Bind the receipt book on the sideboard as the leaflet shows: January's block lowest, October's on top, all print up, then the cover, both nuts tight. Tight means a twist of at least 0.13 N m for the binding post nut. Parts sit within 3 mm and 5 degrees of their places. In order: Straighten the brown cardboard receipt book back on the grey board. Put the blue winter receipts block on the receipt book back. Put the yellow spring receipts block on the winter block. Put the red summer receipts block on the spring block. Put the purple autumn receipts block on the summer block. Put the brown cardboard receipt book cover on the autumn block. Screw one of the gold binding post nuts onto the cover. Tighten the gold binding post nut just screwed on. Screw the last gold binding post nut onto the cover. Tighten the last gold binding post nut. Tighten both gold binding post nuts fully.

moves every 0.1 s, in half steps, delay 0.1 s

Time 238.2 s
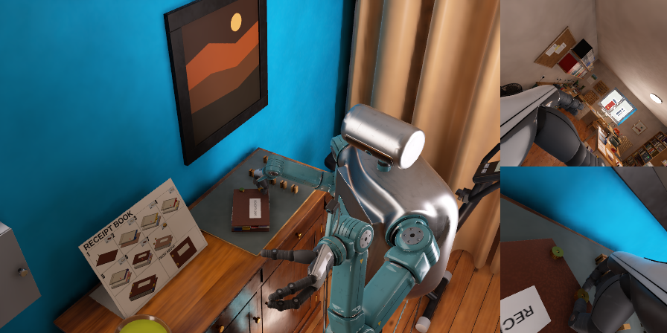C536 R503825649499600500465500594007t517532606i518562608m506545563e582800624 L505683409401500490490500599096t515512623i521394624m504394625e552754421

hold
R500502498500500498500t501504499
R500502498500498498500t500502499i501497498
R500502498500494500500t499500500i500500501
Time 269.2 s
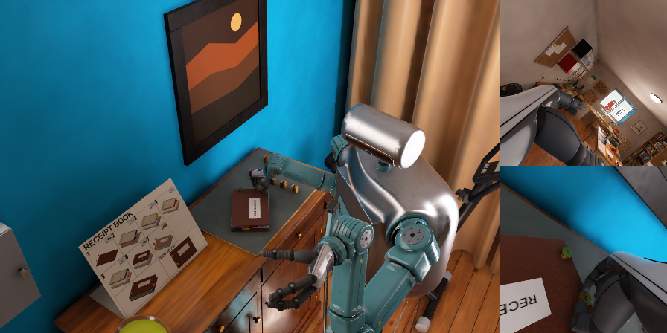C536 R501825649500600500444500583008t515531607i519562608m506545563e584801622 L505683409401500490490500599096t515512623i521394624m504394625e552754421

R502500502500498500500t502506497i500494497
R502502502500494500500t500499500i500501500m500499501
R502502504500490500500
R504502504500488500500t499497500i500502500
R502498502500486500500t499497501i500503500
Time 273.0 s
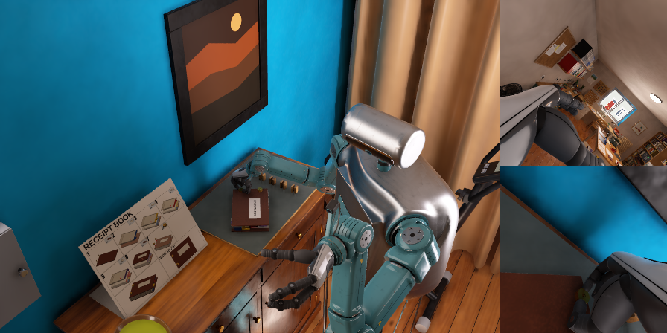C536 R482826650500600500432500573007t517531606i518561608m507543572e569798627 L505683409401500490490500599096t515512623i521394624m504394625e552754421

R502500498500570500500m500500497
R500500498500570500500m500500497
R498500498500558500500m500500497
R498500498500544500500
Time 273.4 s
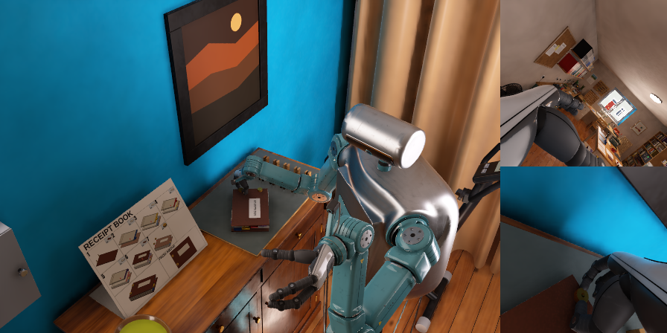C536 R483825650500600500473500596006t514531606i522561609m507543568e559800618 L505683409401500490490500599096t515512623i521394624m504394625e552754421

R498500500500524500500t506514492i499484490m500500497
hold
Rt507514492m500500497
hold
Rt506511495i500486492m500501499
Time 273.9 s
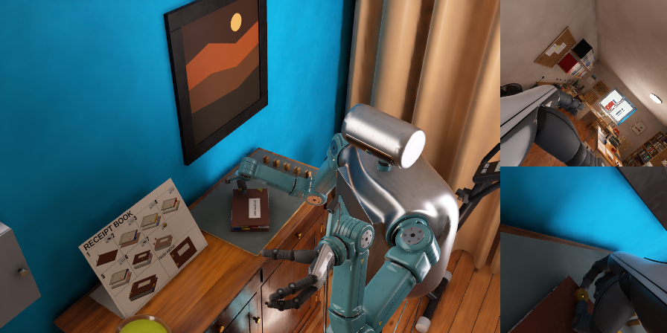C536 R483825650499600500484500599006t514532606i521561609m507543564e556800616 L505683409401500490490500599096t515512623i521394624m504394625e552754421

R498500500500496500500t502504498i500495498m500500501
R498502500500492500500t499500500i500501500
R498502500500490498500t498499500
R500500502500488498500t498497500i500502500
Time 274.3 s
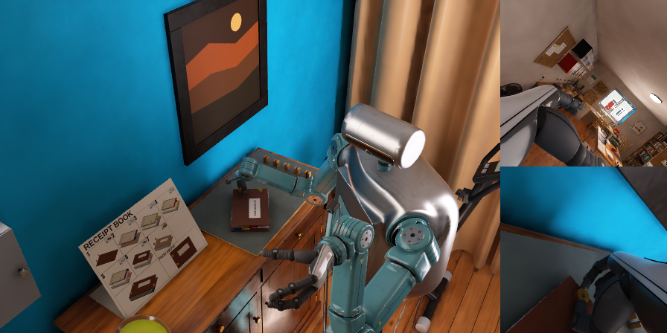C536 R483825650500600500479500598007t514531607i521563609m507543565e557800617 L505683409401500490490500599096t515512623i521394624m504394625e552754421

R500498502500486500500t499497500i500502500
R500496502500486500500t500494501i500507500m500500502
R500490500500486500500t501489500i498511499m500500505
R500480500500486500500t502487502i497515500m500500506
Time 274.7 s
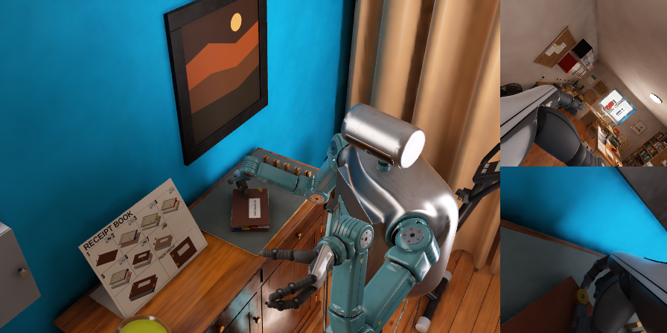C536 R483825650500600500469500595017t513524607i520569609m507543567e559800619 L505683409401500490490500599096t515512623i521394624m504394625e552754421

R500468500500486500500t502491501i497511501m500500506
R500458500502486500500t502495501i497506501m500500504
R500436498513484507500t501498500m500500503e509490525
R502416496525482515500
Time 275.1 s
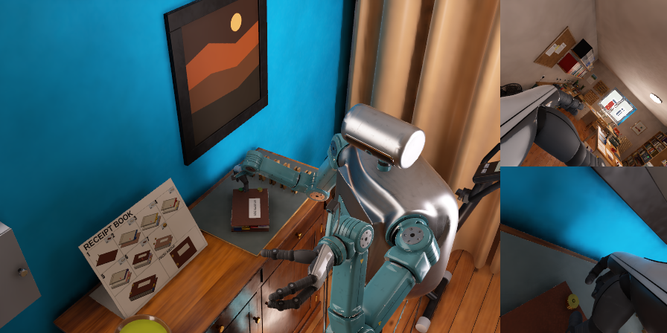C536 R482815650498600504459495591031t516515609i517579609m507543573e560799623 L505683409401500490490500599096t515512623i521394624m504394625e552754421

R503404492534482520500
R503404492540482522500i499500500
R503412494538486520500
R501428494532488517500e515488528
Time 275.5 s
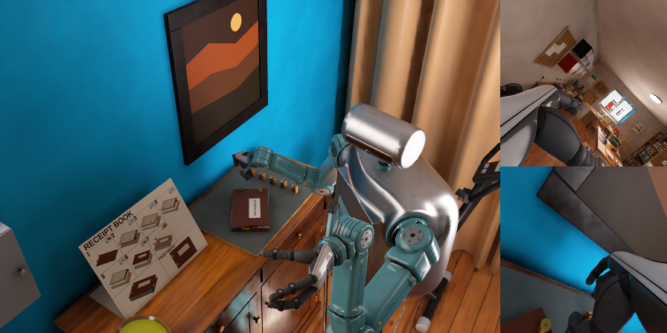C536 R482795649481594529451465580032t516514608i516579609m507543574e565797628 L505683409401500490490500599096t515512623i521394624m504394625e552754421

R500458498519494510500
hold
hold
R500502500500500500500
hold
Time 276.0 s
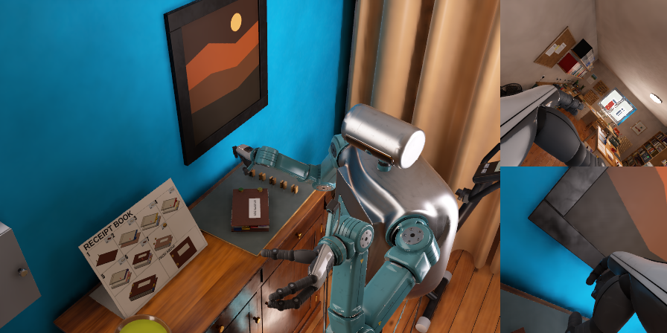C536 R482789649476590536451457575032t516515608i515579609m507543574e566796631 L505683409401500490490500599096t515512623i521394624m504394625e552754421

R500500500
hold
hold
hold
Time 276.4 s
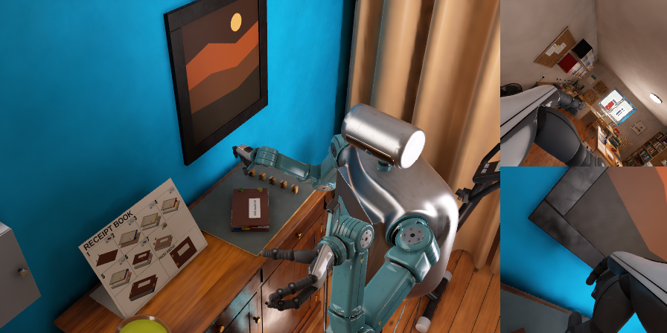C536 R482789649476590536451456575032t516515608i515579609m507543574e566796631 L505683409401500490490500599096t515512623i521394624m504394625e552754421

hold
hold
hold
hold
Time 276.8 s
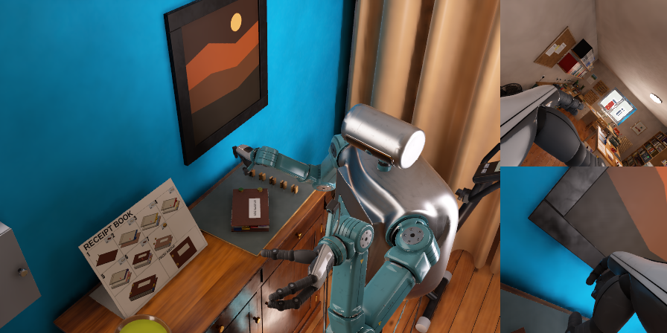C536 R482789649476590536451456575032t516514608i515579609m507543574e566796631 L505683409401500490490500599096t515512623i521394624m504394625e552754421

done
